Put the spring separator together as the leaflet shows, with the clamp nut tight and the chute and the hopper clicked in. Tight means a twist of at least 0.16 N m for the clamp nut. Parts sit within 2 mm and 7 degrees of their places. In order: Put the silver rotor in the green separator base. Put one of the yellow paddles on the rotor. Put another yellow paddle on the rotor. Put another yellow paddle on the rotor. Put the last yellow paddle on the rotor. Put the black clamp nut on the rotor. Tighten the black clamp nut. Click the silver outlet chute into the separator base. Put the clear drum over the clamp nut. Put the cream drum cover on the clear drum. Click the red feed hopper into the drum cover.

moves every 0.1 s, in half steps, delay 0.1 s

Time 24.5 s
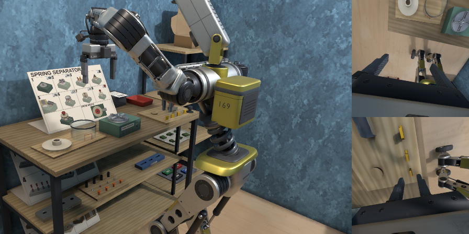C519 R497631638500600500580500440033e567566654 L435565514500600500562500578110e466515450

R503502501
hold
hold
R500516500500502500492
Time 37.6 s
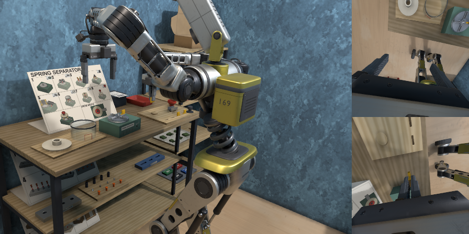C519 R475612620500600500582500442005e544558649 L435565514500600500562500578110e466513449

R429498437498498501500
R429498437501496502500
R429496437
R427496438500498500500
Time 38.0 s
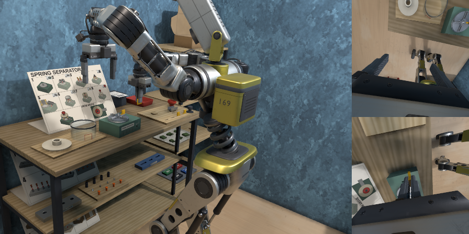C519 R459611607500600500583500444005e527558639 L435565514500600500562500578110e466513449

R428500439500498500500
R428502439501496502500
R433502442
R439502445499496503500
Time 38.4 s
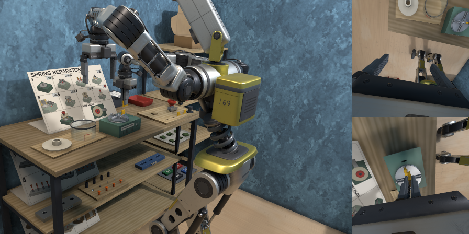C519 R442611592501600500584499446005e509558618 L435565514500600500562500578110e466513449

R454512459
R470524471
R484532483
R491534489
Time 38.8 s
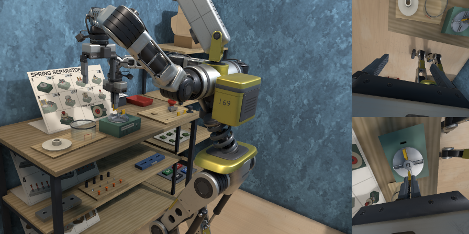C519 R435615584500600500585500447005e503560607 L435565514500600500562500578110e466513449

R495530493
R496520495
hold
hold
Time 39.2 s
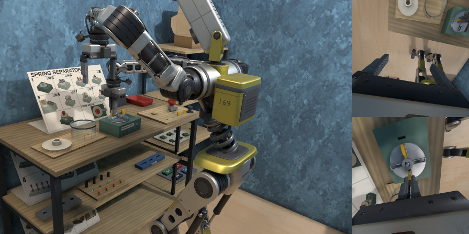C519 R434620583500600500585500447005e503562605 L435565514500600500562500578110e466513449

R500500500
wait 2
R502502499
R502506499
R500510500
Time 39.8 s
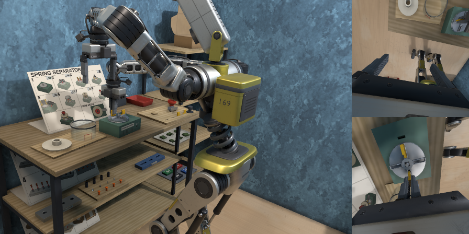C519 R434620583500600500585500447005e503563606 L435565514500600500562500578110e466513449

R501512502
R500514500
R498514501
R500510500
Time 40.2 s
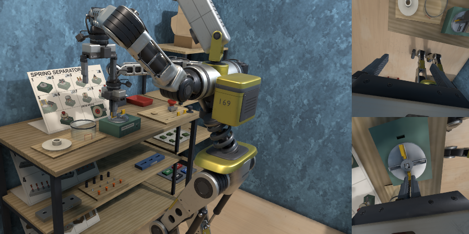C519 R434623583500600500585500447005e503564606 L435565514500600500562500578110e466513449

R500508500
hold
hold
hold
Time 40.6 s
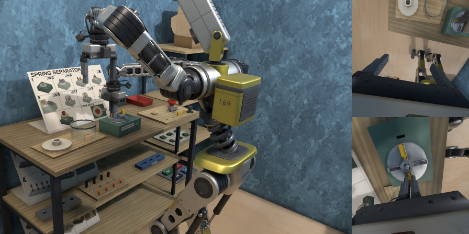C519 R434624583500600500585500447005e503565605 L435565514500600500562500578110e466513449

R500500500500500500517
hold
hold
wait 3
R502492499
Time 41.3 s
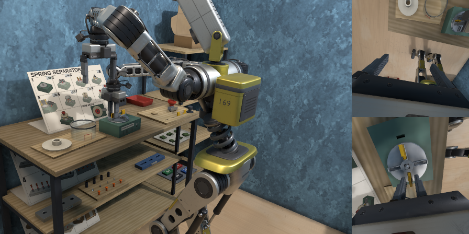C519 R434624583500600500585500447022e503565605 L435565514500600500562500578110e466513449

R500480500
R500462500
R501448502
R514440513
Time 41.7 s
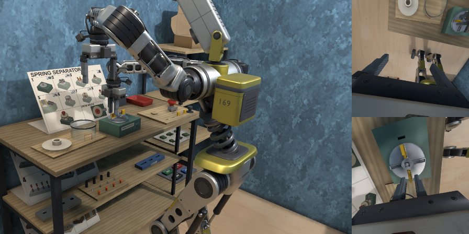C519 R434617584500600500585500447022e503561606 L435565514500600500562500578110e466513449

R530444529500502500500
R548470547
R562498558499502498500
R572510565499502498500
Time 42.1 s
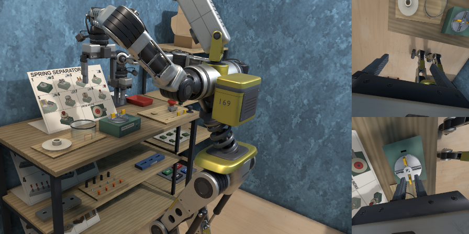C519 R442609591499600500584501446022e508557616 L435565514500600500562500578110e466513449

R574510566499502498500
R572510567499504498500
R571508568
R571508568500502500500
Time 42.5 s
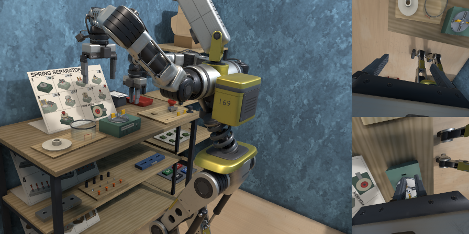C519 R458611605500600500583500444022e521558634 L435565514500600500562500578110e466513449

R568508567500502500500
R567508565
R567508565501502497500
R570510566501504497500e578498534
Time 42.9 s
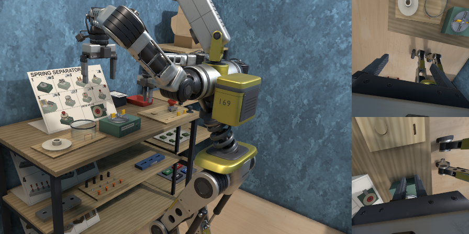C519 R473613620499600500582501443022e538559646 L435565514500600500562500578110e466513449

R572512565
R571510563500502500500
R571510563500502500500
R570510566499502498500
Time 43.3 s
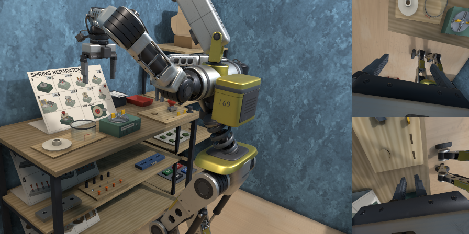C519 R490616636499600500581501441022e560560654 L435565514500600500562500578110e466514449

R570510566499502498500
R569508564500504500500
R567510565
R560528559
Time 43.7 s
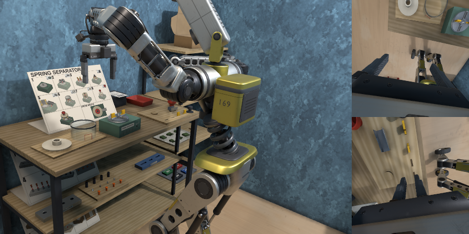C519 R503617648499600500580500439022e574561655 L435565514500600500562500578110e466514449

R550550550
R535572535501502497500
R520582522e510516498
R512570512
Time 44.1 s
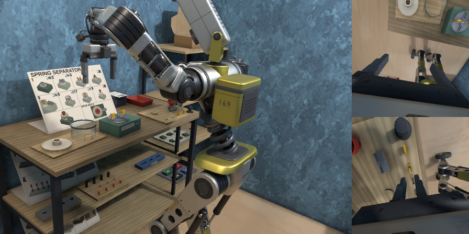C519 R513630657500600500579500439022e584564654 L435565514500600500562500578110e466514449

R505548507501500502503
R503534501
R500524500500500500495
R500518500
